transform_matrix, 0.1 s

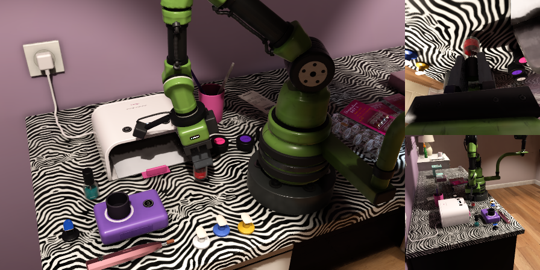R 168 -78 67, -23 6 -97, -21 -98 -1, 18. Camera 422 545 588, -31 -76 -57, -93 38 0
matrix: 0.949 -0.210 -0.235 0.168 -0.202 -0.978 0.057 -0.078 -0.241 -0.007 -0.970 0.067; gripper: 0.018

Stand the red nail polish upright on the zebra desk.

matrix: 0.949 -0.210 -0.234 0.168 -0.202 -0.978 0.057 -0.078 -0.241 -0.006 -0.970 0.061; gripper: 0.013
